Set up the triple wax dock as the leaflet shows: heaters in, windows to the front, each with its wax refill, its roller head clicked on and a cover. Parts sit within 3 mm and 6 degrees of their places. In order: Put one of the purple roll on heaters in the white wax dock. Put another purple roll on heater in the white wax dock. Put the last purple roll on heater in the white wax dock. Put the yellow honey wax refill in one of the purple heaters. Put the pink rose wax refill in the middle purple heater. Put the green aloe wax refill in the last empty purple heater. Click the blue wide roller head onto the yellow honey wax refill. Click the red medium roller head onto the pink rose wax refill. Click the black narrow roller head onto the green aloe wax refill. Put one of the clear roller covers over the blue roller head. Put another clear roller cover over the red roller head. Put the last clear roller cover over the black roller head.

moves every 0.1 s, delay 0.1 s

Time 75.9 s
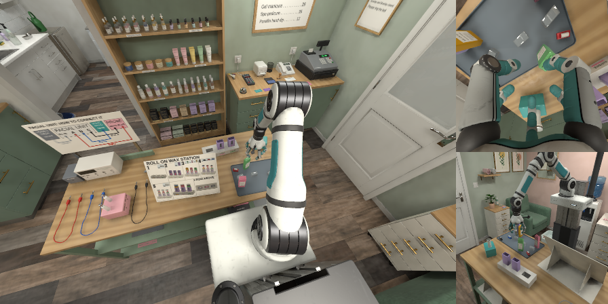C553 R549704405500600497475503597073t500456647i542486647m526536647r474536647l458487647e544563343 E486553

R538498474500501500500
R539498474t500499500i501500500m500501500l499499500
R540498474500501499500
R540497474500502499500m501501500r500501500l499499500
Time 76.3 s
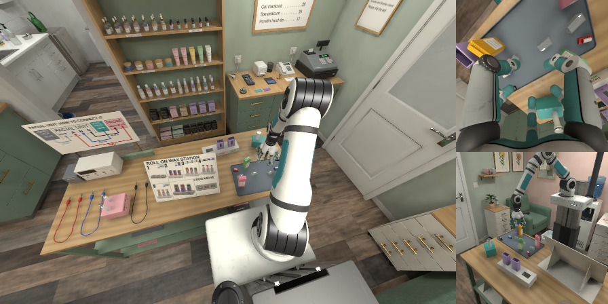C553 R566704394500600497476502597074t500455647i543486647m526536647r473536647l458486647e553558338 E486553

R540498475
R540500476
R540503475500501500500
R538505474500502500500
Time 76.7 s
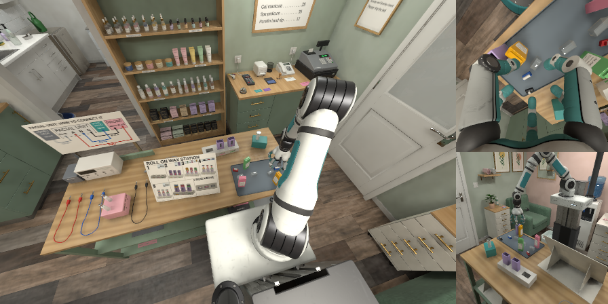C553 R583704384500600498478502597075t500454647i543486647m527537647r474537647l457486647e562556334 E486553

R536507475499502499500
R533508478
R525507483500501499500
R517504488
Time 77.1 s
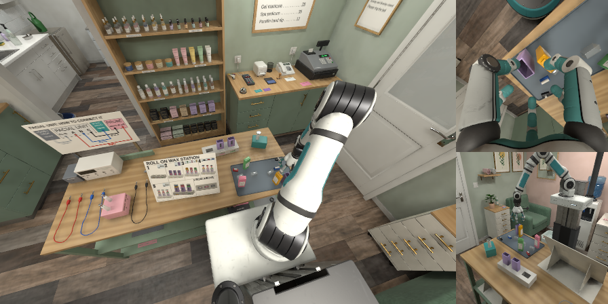C553 R598707374500600497480503598075t500454647i543486647m527537647r474537647l457486647e571557331 E486553

R508502493
hold
hold
hold
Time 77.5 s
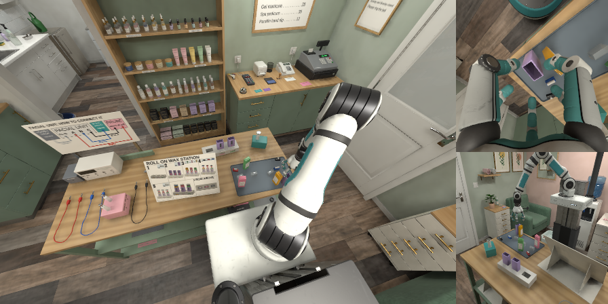C553 R601708372500600497480503598075t500454647i543486647m527537647r474537647l457486647e574558330 E486553

hold
hold
R499499499
R498499499
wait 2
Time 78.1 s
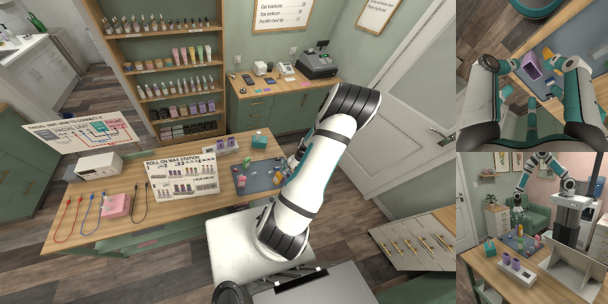C553 R601708372500600497480503598075t500454647i543486647m527537647r474537647l457486647e574558330 E486553

hold
R501502499
R501505499501500500500
R501510499
R501513499501500501500
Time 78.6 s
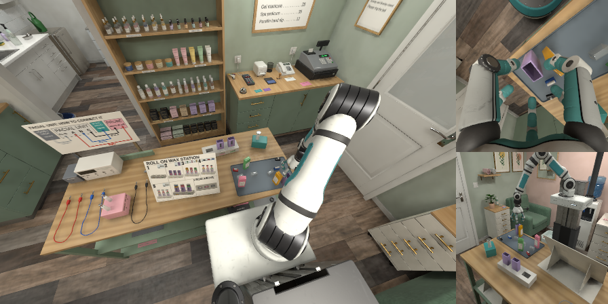C553 R601710372500600498480502598075t500454647i543486647m527537647r474537647l457486647e575558330 E486553

R501516499502500501500
R501518499
R500519499
R499518500
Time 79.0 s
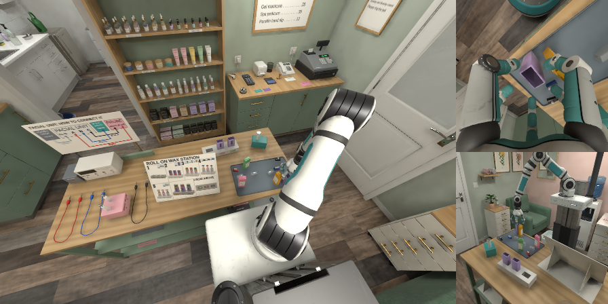C553 R602718372499600499480500598075t500454647i543486647m527537647r474537647l457486647e577563333 E486553

R499517499
R499515499501499499500
R499511498
R499507498
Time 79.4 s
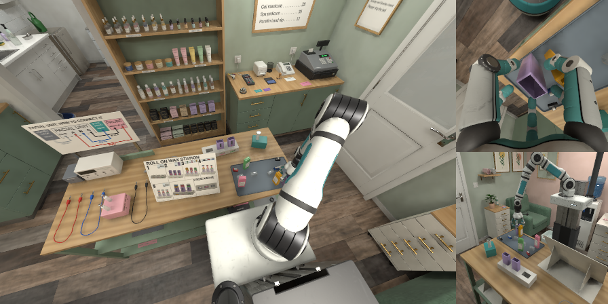C553 R601725372500600500480500598075t500454647i543486647m527537647r474537647l457486647e579569337 E486553

hold
hold
Rt500502500i498500500m499499500r501498500l502501500
Rt500505500i495501500m497496500r503496500l506502500
Rt500509500i492503500m495493500r505493500l509503500
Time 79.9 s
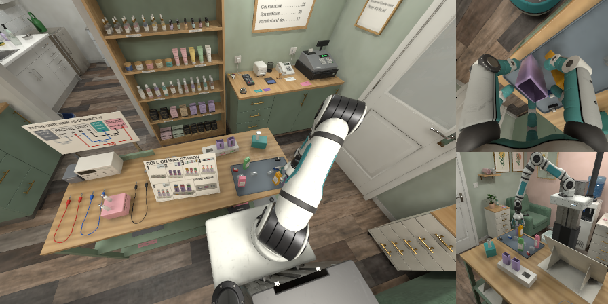C553 R602727372500600500480500598074t500455647i542486647m527537647r474536647l457486647e580570338 E486553

Rt500510500i490503500m493491500r506491500l511504500
Rt500511500i489504500m493490500r507490500l511504500
Rt500511500i489504500m493490500r505493500l511504500
Rt500509500i489504500m500502500r499502500
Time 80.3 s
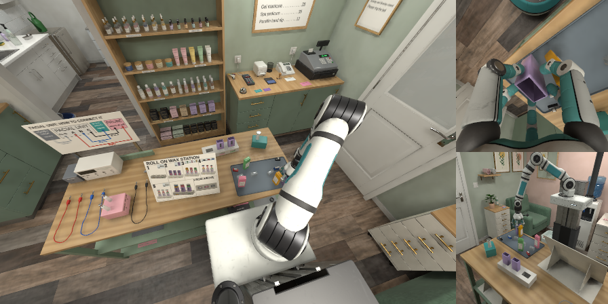C553 R602726372500600500479500598055t500466647i532490647m522529647r478529647l469490647e580570338 E486553

R500500498t500499499i495502500l506502499
Ri495501500l505502500
Rt500505498i497501498m493491497r507491497l505501498
Rt500510497i493502496m490487496r510488496l508503496
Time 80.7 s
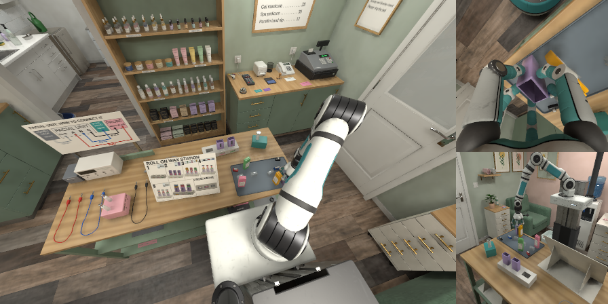C553 R602727372500600500479500598058t500467647i524492647m523531647r477531647l476492647e580570338 E486553

Rt500512497i491503495m489486495r511486495l509503495
Rr510489496
Rt500510496i490502495m488490495r511490495l510502495
Rt500511496i489502495r512491495l511502495
R499497499m487490495
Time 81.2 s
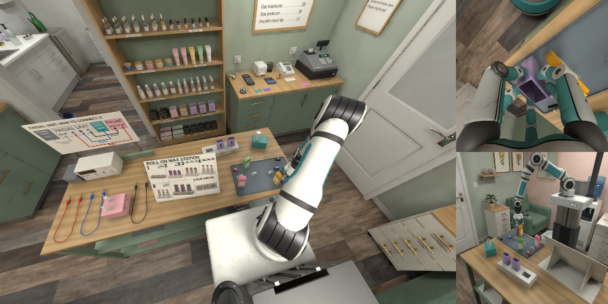C553 R602727372500600500480500598048t500471646i522494645m521525647r478525647l478494646e580571338 E486553

R500492499i489501495m487490494l511501495
R500484499r513491495l511500495
R501472498i489500495m486490494
R500462498
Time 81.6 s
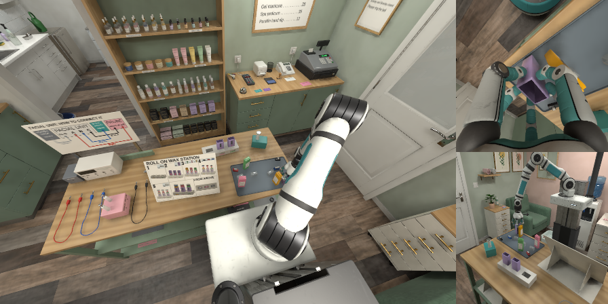C553 R602724372500600500480500598047t500472646i522494645m521525647r478525647l479494645e579568336 E486553

R500456500500501500500
R499455502i489500495r514492494l511499495
R495456505500503501500
R489458507500505501500
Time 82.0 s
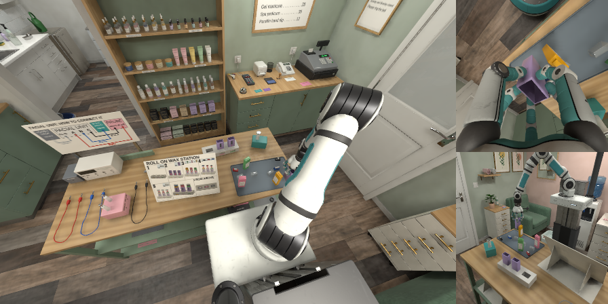C553 R602706373500600500480500598047t500471646i522493645m521525647r478525647l479494645e574556328 E486553

R482464510500507500500t500511495i489499495m485491494r514493495l511499495
R475471513500509500500
R468480516499510500500
R464487518500511500500r515493494l511498495
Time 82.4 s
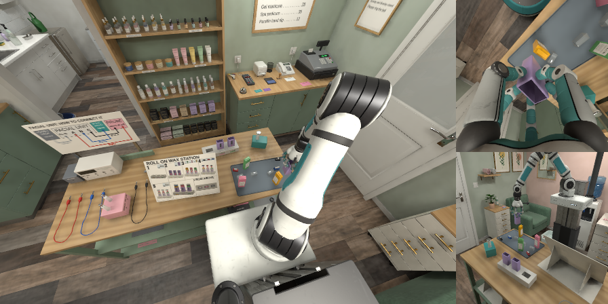C553 R595691377500600501491499600047t500471646i522493645m521525647r478525647l479493645e565548322 E486553

R461493519500512501500
R460497518500512501500i489498495m484492493r516494494
R459500520500511500500
R458501521501512500500
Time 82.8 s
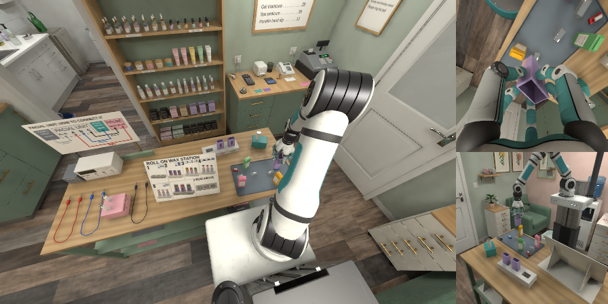C553 R578687385500600500508500600047t500471646i522493645m521525647r479525646l479493645e557547324 E486553

R458501520501512501500
R460499519500512501500l511497495
R460500518500512501500
R460501519501511500500
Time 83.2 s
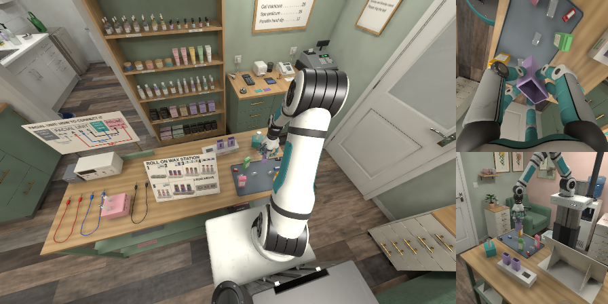C553 R560688395500600500526500597047t500471646i522493645m521525646r479525646l479493645e550549329 E486553

R459500519501511500500t500512495i489497496m483493494l511496495
R459499519500512501500
R459500520500512501500
R460501520501512501500
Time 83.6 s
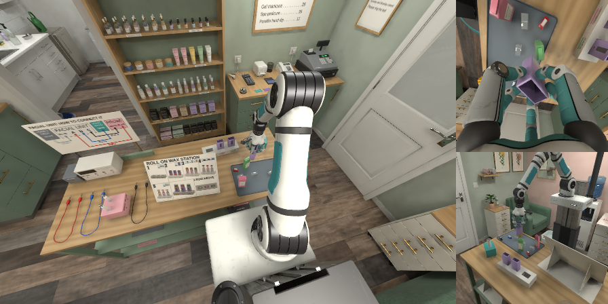C553 R542689403500600500543500590047t500471646i522492646m521525647r479525646l479493645e542552333 E486553

R460501519501512500500
R460500518500512500500
R460500517500512501500
R460501516501512501500
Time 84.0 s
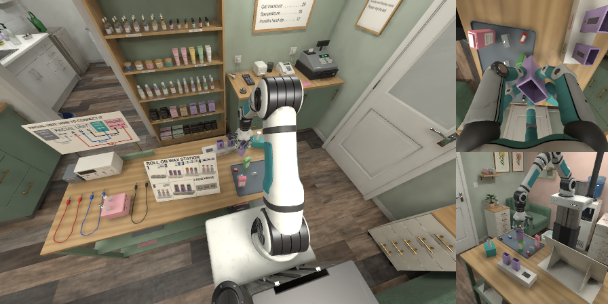C553 R524690412501600500558500581047t500471646i522492646m521525647r479525646l479492645e533557338 E486553

R459502515501512500500
R459503514500512500500
R458504513500512501500
R458506512501512501500
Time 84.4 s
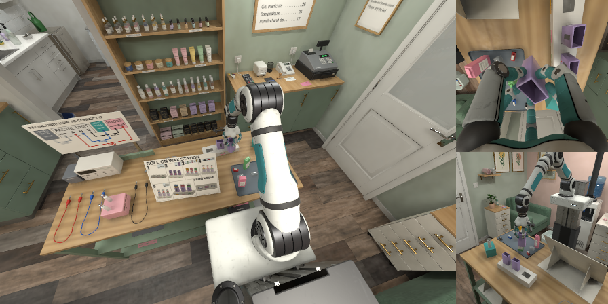C553 R506691419501600500572500569047t500471646i522492646m521525647r479525646l479492645e525564342 E486553

R458507511501512501500
R458507512500512501500
R459507514500512500500
R461509516501511500500
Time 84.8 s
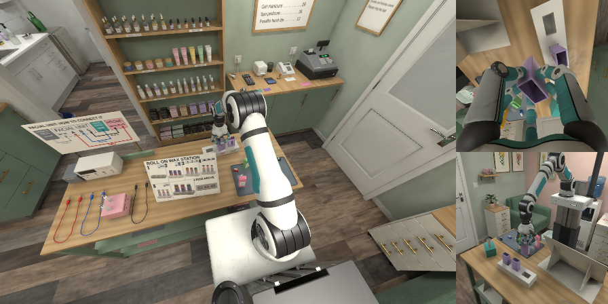C553 R487694424500600500584500554047t500471646i522492646m521525647r479525646l479492645e516573346 E486553

R466514516501510501500
R471519516501510501500
R478524516501509501500
R484526516501507501500
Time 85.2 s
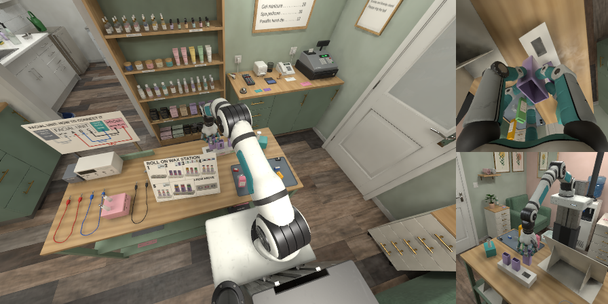C553 R472701432500600500592500540047t500471646i522492646m521525647r479525646l479492645e508588350 E486553

R490522513501505501500
R494515509501503501500
R498506504
R500500500
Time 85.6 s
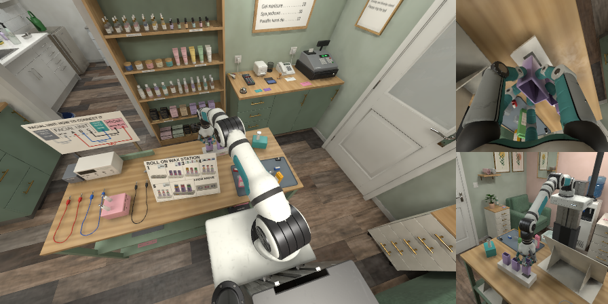C553 R466711437500600500595500532047t500471646i522492646m521525647r479525646l479492645e505603353 E486553

hold
Rt500513494l510498495
hold
hold
R503499499
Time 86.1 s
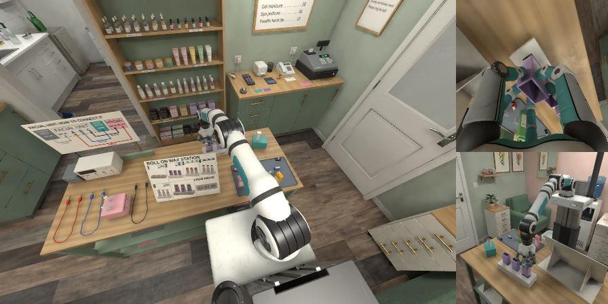C553 R465711438499600501595500532047t500472646i522492646m521525647r479525646l479492645e505604354 E486553

hold
R503498500
hold
hold
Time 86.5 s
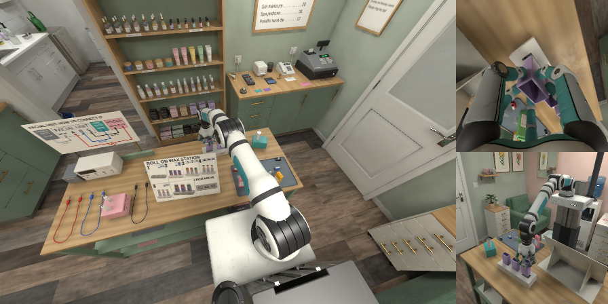C553 R466711438499600501595500532047t500472646i522492646m521525647r479525646l479492645e505604354 E486553

hold
R501499498
R500501496
R500503495501501500500
R501504497
R501504498
